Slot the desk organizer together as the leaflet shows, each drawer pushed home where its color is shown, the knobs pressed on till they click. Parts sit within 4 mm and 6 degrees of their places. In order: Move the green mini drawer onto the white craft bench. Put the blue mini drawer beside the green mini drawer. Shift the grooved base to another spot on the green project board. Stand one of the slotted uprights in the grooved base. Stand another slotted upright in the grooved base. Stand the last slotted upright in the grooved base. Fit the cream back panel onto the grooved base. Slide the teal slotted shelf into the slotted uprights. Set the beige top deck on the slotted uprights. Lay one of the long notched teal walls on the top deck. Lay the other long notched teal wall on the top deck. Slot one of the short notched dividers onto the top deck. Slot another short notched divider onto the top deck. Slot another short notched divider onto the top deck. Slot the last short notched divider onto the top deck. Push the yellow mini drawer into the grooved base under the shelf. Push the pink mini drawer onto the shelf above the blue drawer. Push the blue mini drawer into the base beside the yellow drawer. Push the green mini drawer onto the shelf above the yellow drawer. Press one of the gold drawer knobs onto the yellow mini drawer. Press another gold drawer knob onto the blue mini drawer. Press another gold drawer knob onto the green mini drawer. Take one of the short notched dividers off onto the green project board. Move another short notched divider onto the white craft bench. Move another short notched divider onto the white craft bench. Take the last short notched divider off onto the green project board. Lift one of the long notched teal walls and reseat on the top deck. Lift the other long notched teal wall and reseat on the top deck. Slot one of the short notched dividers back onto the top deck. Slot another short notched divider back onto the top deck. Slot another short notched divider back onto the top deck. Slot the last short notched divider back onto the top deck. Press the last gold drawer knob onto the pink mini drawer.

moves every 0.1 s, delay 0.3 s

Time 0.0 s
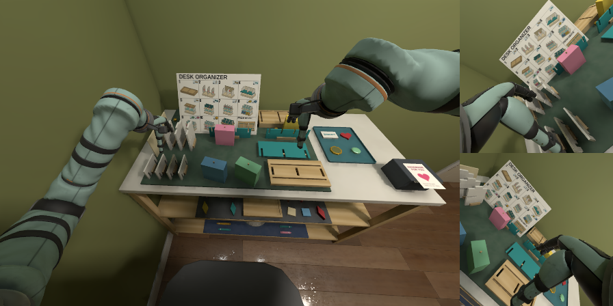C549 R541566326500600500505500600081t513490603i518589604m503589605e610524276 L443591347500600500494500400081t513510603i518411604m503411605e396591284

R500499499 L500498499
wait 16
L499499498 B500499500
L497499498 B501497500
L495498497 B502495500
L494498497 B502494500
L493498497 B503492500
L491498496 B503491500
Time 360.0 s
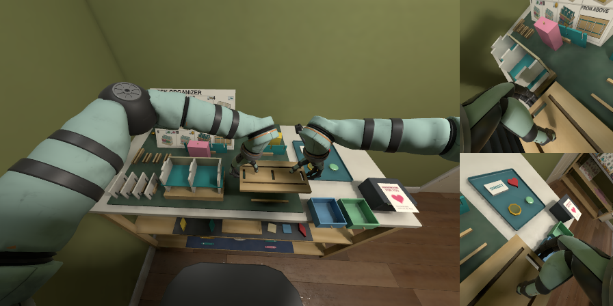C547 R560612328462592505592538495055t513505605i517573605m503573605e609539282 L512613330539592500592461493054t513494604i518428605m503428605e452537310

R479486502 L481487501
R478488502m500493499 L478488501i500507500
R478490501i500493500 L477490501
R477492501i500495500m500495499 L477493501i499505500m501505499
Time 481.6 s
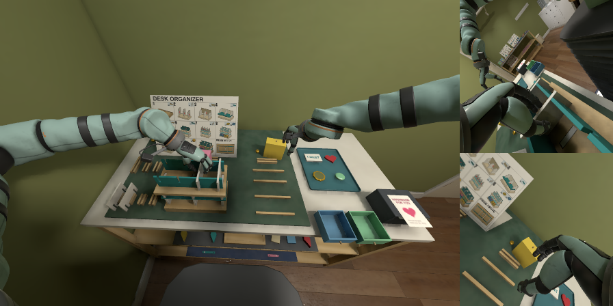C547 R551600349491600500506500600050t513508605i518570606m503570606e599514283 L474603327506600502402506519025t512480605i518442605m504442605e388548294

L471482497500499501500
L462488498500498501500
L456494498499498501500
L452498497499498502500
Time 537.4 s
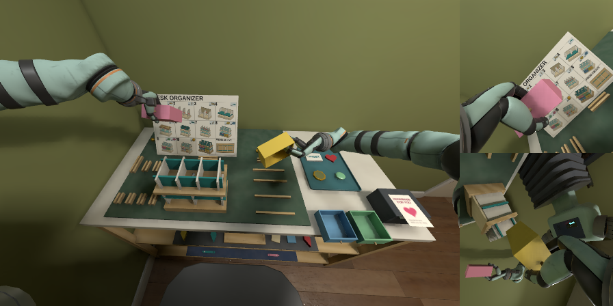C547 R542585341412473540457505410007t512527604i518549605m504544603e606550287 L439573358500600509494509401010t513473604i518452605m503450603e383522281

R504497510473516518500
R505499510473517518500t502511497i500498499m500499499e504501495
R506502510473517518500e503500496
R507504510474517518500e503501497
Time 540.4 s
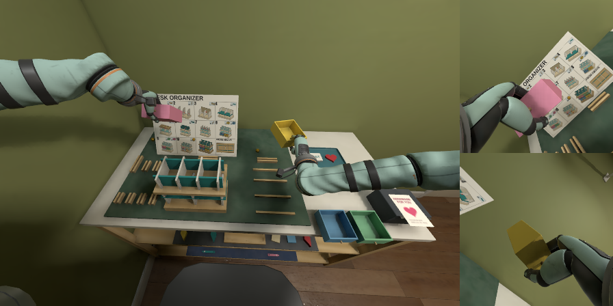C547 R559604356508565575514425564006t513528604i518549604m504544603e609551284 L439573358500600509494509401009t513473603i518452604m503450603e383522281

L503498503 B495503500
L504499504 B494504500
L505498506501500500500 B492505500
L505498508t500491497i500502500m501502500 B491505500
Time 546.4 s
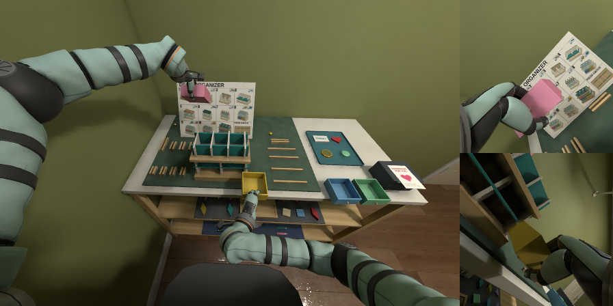C547 R521639318540572556528432568005t513529605i518549604m503544603e569620261 L463573394500600509494509401010t513473604i518451604m503450603e417528307

R475500501
R481500501500500500500
R487499500
R492498499
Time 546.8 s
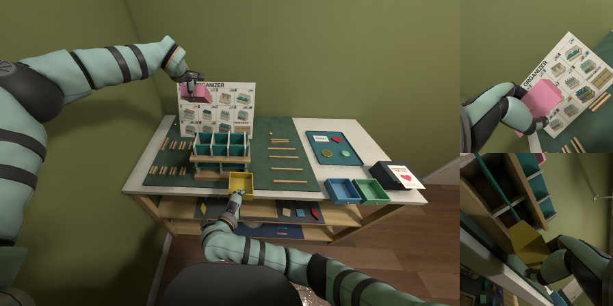C547 R508640319542572555528432568005t513529605i518549604m503544603e554622257 L463573394500600509494509401010t513473604i518451604m503450603e417528307

R496498499t501512495i499498499
hold
hold
hold
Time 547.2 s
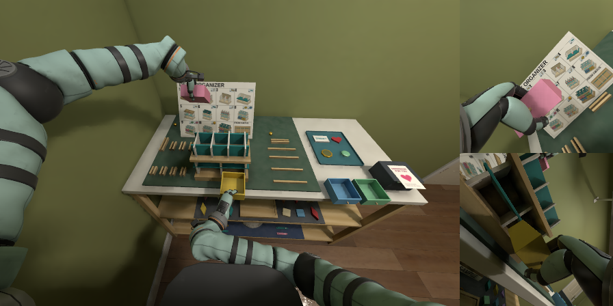C547 R501640320543572555528432568005t513529605i518549604m503544603e547622257 L464573394500600509494509401010t513473604i518451604m503450603e417528307

R501499502 Lt499491497
R502500505500499499500
R502500506499499498500
R503500506499499498500
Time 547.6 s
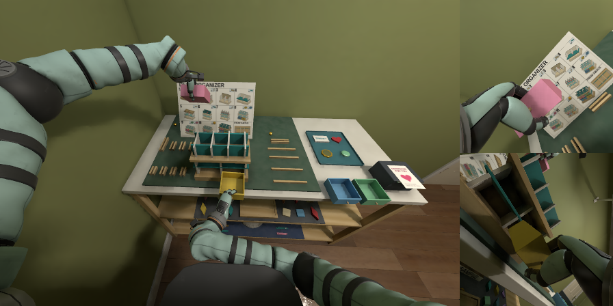C547 R501641320542572555528432568005t514529604i517549604m503544603e547622257 L463573394500600509494509401010t513473604i518451604m503450603e417528307

R503500506499499499500
R502500505499499499500
R502499502e502497508
R501499500
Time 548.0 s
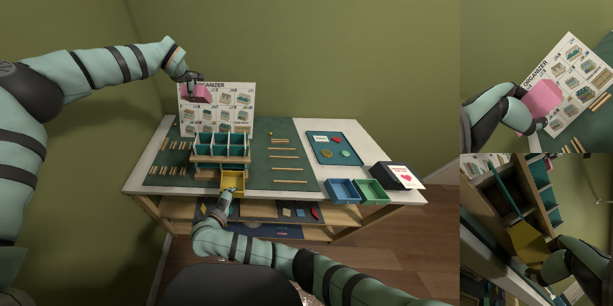C547 R501641323543572554526432569005t514529604i517549604m503544603e548621260 L463573394500600509494509401010t512473603i518451604m503450603e417528307

hold
Lt502491497
hold
R501498501
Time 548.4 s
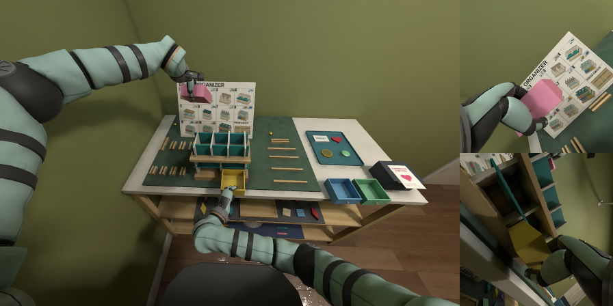C547 R502642324544572554525433570005t514529604i517549604m503544603e549619262 L463573394500600509494509401010t512473603i518451604m503450603e417528307

R500498504
R500498505
R501498504
R501498504
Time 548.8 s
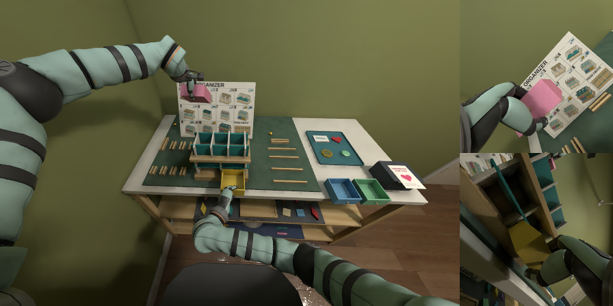C547 R502642325544572554525433570005t514529604i517549604m503544603e549619262 L463573394500600509494509401009t513473603i518451604m503450603e417528307

R501498504
R501499504
R501499505
R501498505
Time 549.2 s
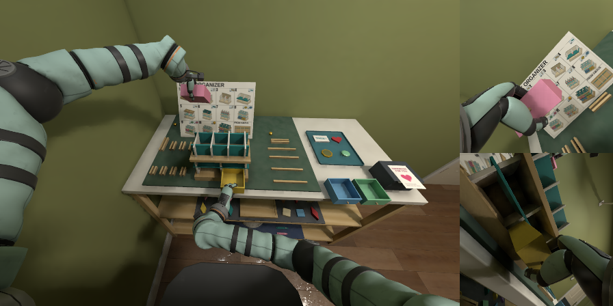C547 R502642327544572554525433570005t514529604i517549604m503544603e548618264 L463573394500600509494509401009t513473603i518451604m503450603e417528307

R501498504
R501499504
R501499504t500512496i500497500
R501498504
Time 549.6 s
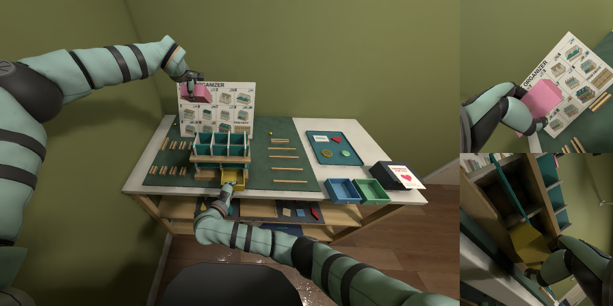C547 R502642330544572554525433570005t514529604i517549604m503544603e548617266 L463573394500600509494509401009t513473603i518451604m503450603e417528307

R501498504
R501498504
R501498505
R501499505
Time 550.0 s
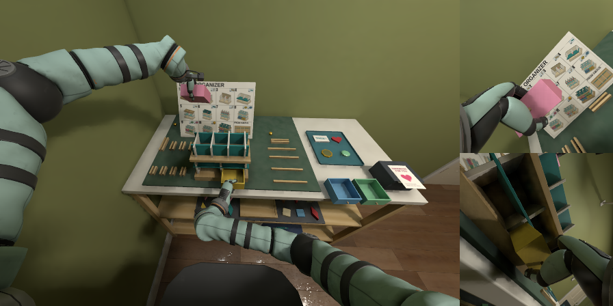C547 R502642332544572554525433570005t513529604i517549604m503544603e548616267 L463573394500600509494509401009t513473603i518451604m503450603e417528307

R501498504
R501498504
R501499505
R501498505
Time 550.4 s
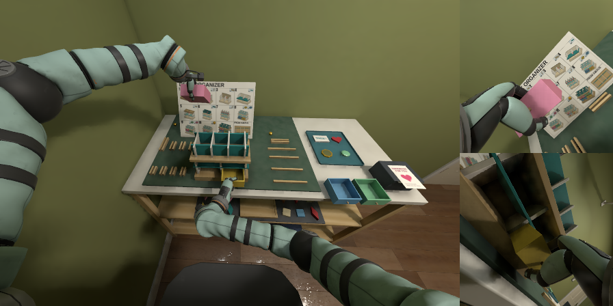C547 R502642335544572554525433570005t513528604i517549605m503544603e547615269 L463573394500600509494509401009t513473603i518451604m503450603e417528307

R500498504e499495507
R500498502
hold
R501498499
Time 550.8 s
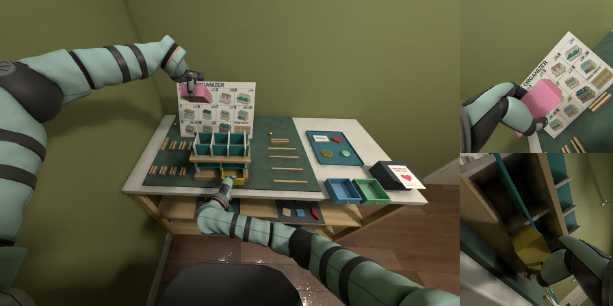C547 R503642337544572554525433570005t513528604i517549605m503544603e547614270 L463573394500600509494509401009t513473603i518451604m503450603e417528307

hold
Rt500509497i500498499m500498499
Rt500503499i500499500m500499500
Rt500499500i500501500m500501500
Rt500499500i500502500m500502500
Rt500499500i500503500m500503500
Rt500498500i500503500m500503500
Rt500495500i500505501m500507501
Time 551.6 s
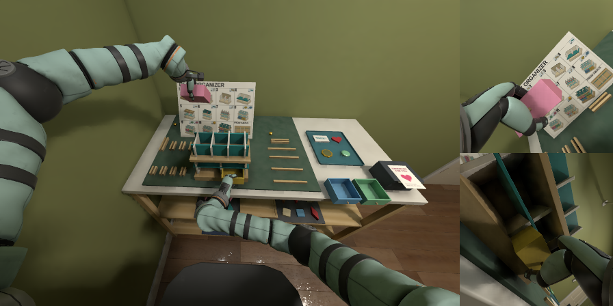C547 R502642338544572554525433570008t513527604i517549605m503544603e547613272 L463573394500600509494509401009t513473603i518451604m503450603e417528306

Rm500509501
hold
Rt500499500i500502500m500505501
R500498499t500499500i500503500m500504501
R500497499t500493500i500508500m500508501
